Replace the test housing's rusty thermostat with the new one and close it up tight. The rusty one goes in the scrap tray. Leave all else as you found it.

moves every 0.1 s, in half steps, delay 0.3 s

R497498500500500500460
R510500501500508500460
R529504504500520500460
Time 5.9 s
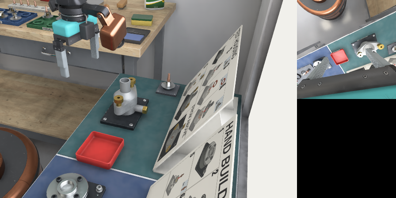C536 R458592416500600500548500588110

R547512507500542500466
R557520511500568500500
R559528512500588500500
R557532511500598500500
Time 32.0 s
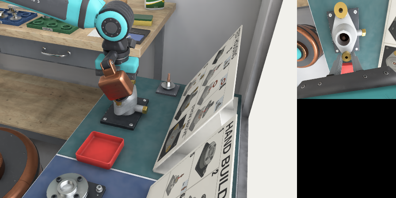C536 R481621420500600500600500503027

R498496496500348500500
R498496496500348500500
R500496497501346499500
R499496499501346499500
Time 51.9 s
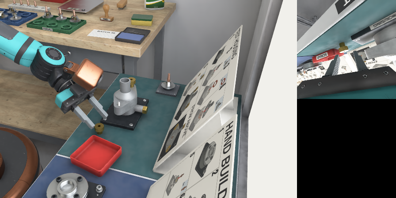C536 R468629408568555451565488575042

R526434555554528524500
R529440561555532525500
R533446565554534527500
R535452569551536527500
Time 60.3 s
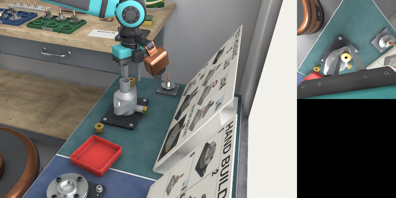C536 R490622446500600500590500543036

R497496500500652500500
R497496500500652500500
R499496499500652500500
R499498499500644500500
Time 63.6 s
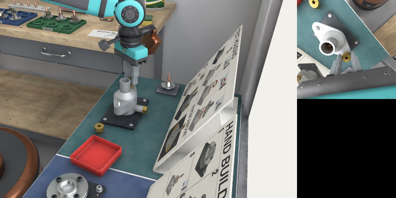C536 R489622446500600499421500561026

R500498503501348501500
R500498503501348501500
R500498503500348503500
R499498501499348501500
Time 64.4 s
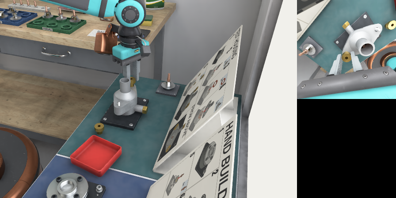C536 R489622446500600500445500417026

hold
hold
R497498500500500500500
hold
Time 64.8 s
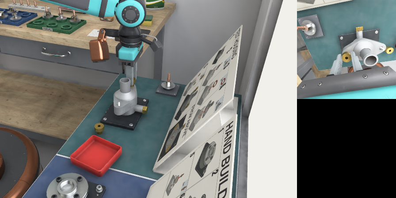C536 R490622446500600500479500402027

hold
R497498500500546500514
R499498501500592500510
R497498500500632500500
R497496500500648500500
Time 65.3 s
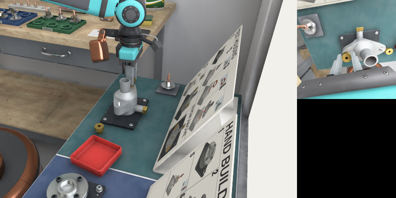C536 R490622446500600500476500403028

R497496497500652500500
R497496500501652499500
R497496500501652499500
R497496500501652499500
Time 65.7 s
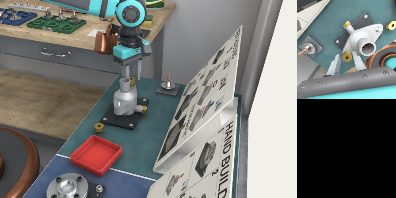C536 R489622446500600499417499444036

R496496499500652500500
R497498497500652500500
R497498497500652500500
R497498500499652499500
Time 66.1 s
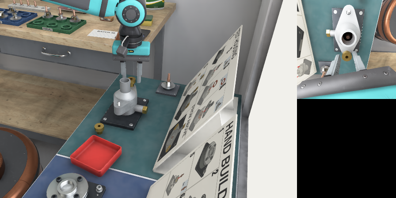C536 R489622446500600500403500523036

R497498500499652499500
R497496500499652499500
R497496500500652497500
R497496500500652497500
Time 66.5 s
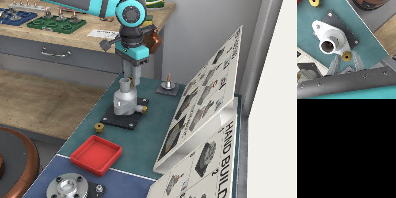C536 R489622446499600500451500587036

R496496499500652497500
R496498499500650500500
R497498497500650500500
R499498499500652500500
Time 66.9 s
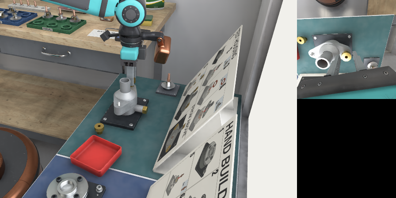C536 R489622446500600500530500595036

R499498499500652500500
R499498499500652500500
R497498500500652500500
R497496500500652500500
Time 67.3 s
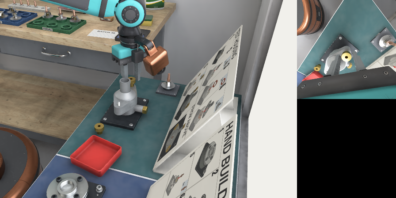C536 R489622446500600500590500543036

R497496500500652500500
R499496499500652500500
R499498499500652500500
R499498499500644500500
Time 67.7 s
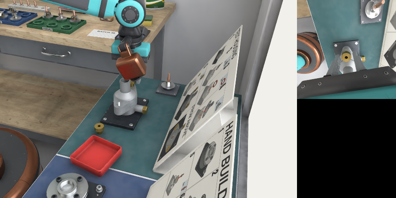C536 R489622446500600500593500463036

R497498500500606500500
hold
hold
hold
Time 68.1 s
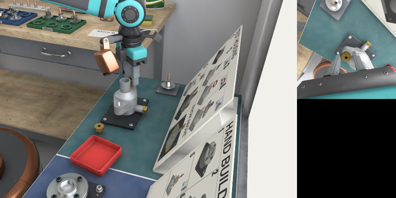C536 R489622446501600500540499409036

R499498499500502500500
hold
hold
R497496500500454500464
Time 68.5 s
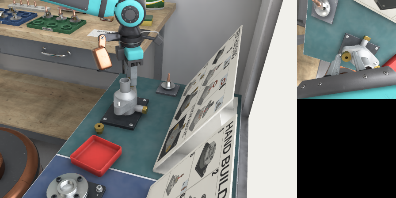C536 R489622446500600500530499405036

R497496500500408500500
R497496500500368500500
R499496499500354500500
R499496499500350500500
R499496499500348500500
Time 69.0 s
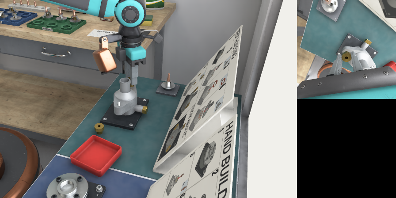C536 R489622446500600500562500422027

R499496499500348500500
R499496499500348500500
R499496499500348500500
R499496499500348500500
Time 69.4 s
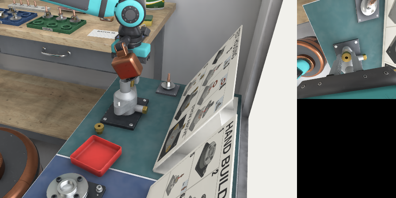C536 R489622446500600500600500492027

R499496499500348500500
R499496499500348500500
R499496499500348500500
R499496499500348500500
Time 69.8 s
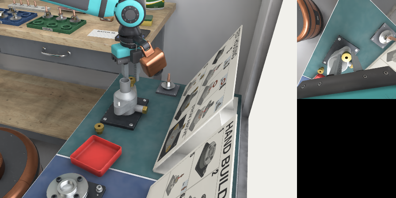C536 R489622446500600500574500567027

R500496500500348500500
R500496500500348500500
R500496500500348500500
R500496500500348500500
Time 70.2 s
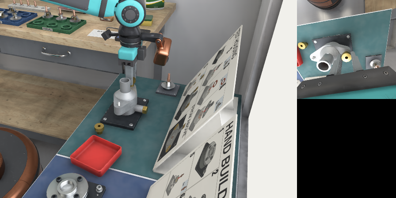C536 R489622446500600500501500600027

R500496500500348500500
R499496501500348500500
R499496501500348500500
R499496501500348500500
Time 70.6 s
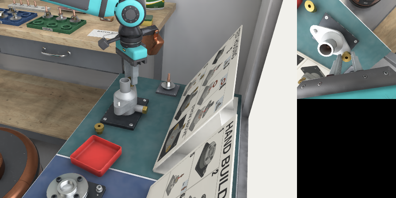C536 R489622446499600500427500569027

R499496501500348500500
R500496500500348500500
R500496500500348500500
R500496500500348500500
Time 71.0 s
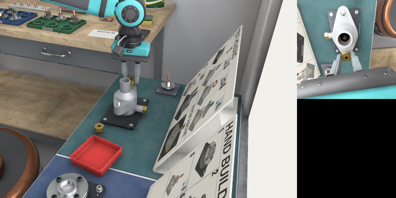C536 R489622446500600499400500494027

R499496501500348500500
R499496501500356500500
R497496500500394500500
hold
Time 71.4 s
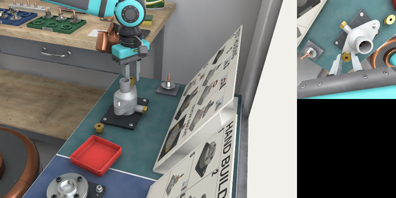C536 R489622446500600499437500423027

hold
R497496500500492500500
hold
hold
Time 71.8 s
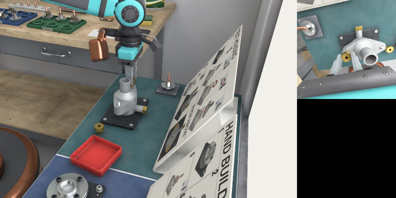C536 R489622446501600500477500403027

hold
R497496500500546500514
R497496500500592500509
R497496500500630500500
R499498499500646500500
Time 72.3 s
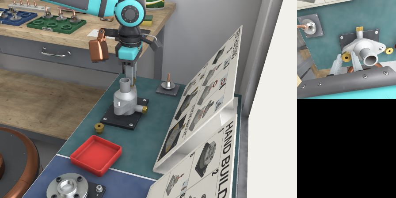C536 R489622446501600500478500402029

R499498499500650500500
R499496499501652499500
R497496500501652499500
R497496500501652499500
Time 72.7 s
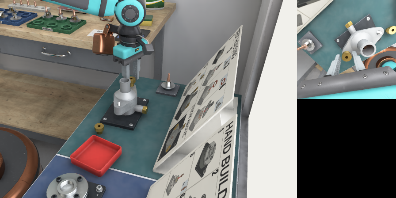C536 R489622446500600499423499436036

R496498499501652499500
R497498497500652500500
R497498497500652500500
R496496499500652500500
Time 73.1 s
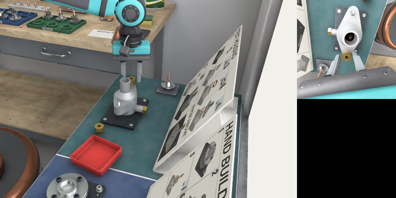C536 R489621446500600499401500513036

R497498500500652497500
R497496500500652497500
R497498500499652499500
R497498500500652500500
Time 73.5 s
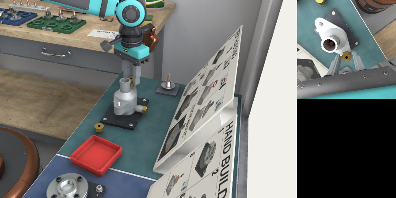C536 R489622446499600500442500582036

R497498500500652500500
R497496500499652499500
R497496500499650499500
R497496500499650499500
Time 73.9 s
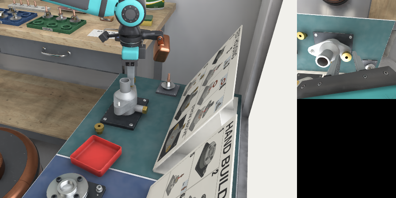C536 R489622446499600500521500598036

R497498500500652500500
R497498500500652500500
R497498500500652500500
R497498500500652500500
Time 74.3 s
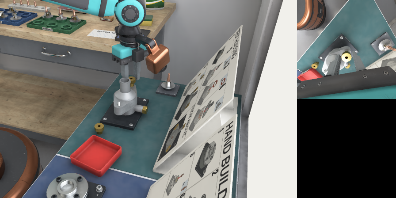C536 R489622446500600500585500552036

R497496500500652500500
R497496500500652500500
R499496499500652500500
R499498499500644500500
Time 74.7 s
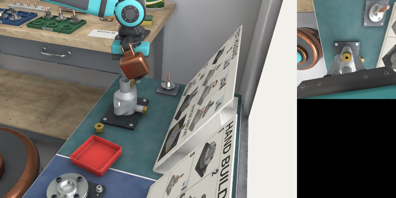C536 R489622446500600500596500472036

R499498499500606500500
R499498499500562500500
hold
hold
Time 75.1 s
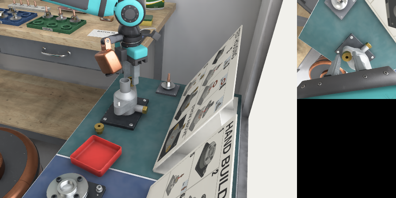C536 R489622446500600500547500412036

hold
hold
R497498500500454500464
R499498499500408500500
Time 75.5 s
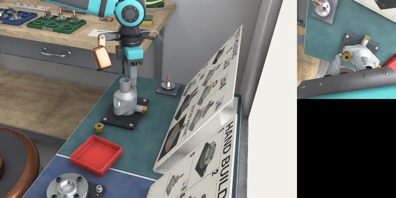C536 R489622446500600500530500405036

R499496499500368500500
R497496500500354500500
R497496500500350500500
R497496500500348500500
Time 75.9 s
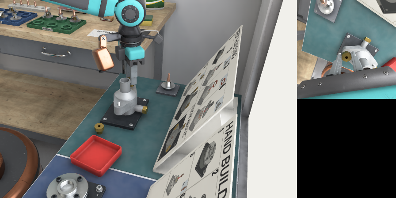C536 R489622446500600500554500416027

R497496500500348500500
R497496500500348500500
R499496501500348500500
R499496501500348500500
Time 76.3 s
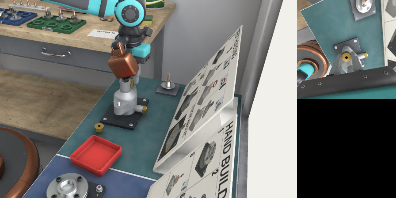C536 R489622446500600500598500481027

R499496501500348500500
R499496501500348500500
R497496500500348500500
R497496500500348500500
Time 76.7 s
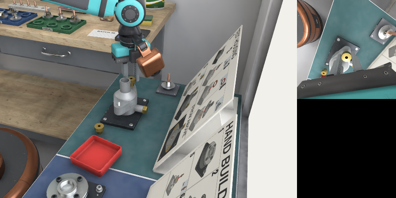C536 R489622446500600500581500559027

R497496500500348500500
R497496500500348500500
R497496500500348500500
R497496500500348500500
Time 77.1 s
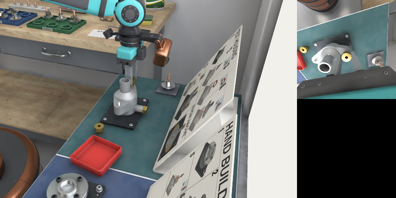C536 R489622446500600500512500599027

R497496500500348500500
R497496500500348500500
R497496500500348500500
R499496499500348500500
